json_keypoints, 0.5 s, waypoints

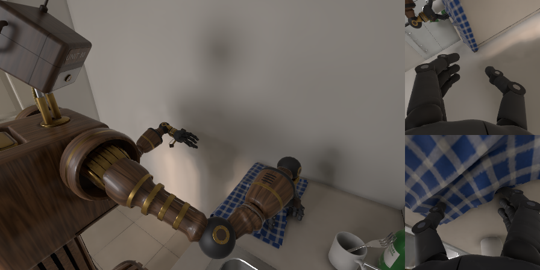R 467 -668 929, -3 -10 -99, 88 -48 2, 104, tips 0 -62 145, 23 61 147, 0 60 147, -23 60 147. L 665 -76 982, 13 -95 -27, 48 30 -82, 49, tips 0 34 145, 23 -33 147, 0 -32 147, -23 -33 147. Camera -137 -731 1569, 72 53 -45, 59 -81 -2
{"right": {"points": [471.1, -656.0, 1048.0, 412.6, -637.9, 927.5, 521.9, -697.3, 929.7], "thumb": [0.0, -62.3, 145.1], "index": [23.0, 60.8, 146.6], "middle": [0.0, 59.8, 147.2], "ring": [-23.0, 60.2, 147.0]}, "left": {"points": [649.7, 38.1, 1015.2, 681.2, -65.9, 953.8, 648.2, -86.7, 1010.6], "thumb": [0.0, 34.2, 144.9], "index": [23.0, -32.5, 146.7], "middle": [0.0, -32.5, 146.7], "ring": [-23.0, -32.5, 146.7]}}

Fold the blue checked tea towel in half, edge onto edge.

{"right": {"points": [465.8, -654.0, 1045.9, 396.4, -631.9, 925.7, 526.1, -699.0, 927.2], "thumb": [0.0, -78.9, 142.7], "index": [23.0, 75.5, 146.5], "middle": [0.0, 71.5, 146.8], "ring": [-23.0, 71.8, 146.6]}, "left": {"points": [648.2, 37.8, 1015.6, 681.1, -65.8, 954.4, 648.7, -86.9, 1011.0], "index": [23.0, -32.6, 146.7], "middle": [0.0, -32.7, 146.7], "ring": [-23.0, -32.7, 146.7]}}
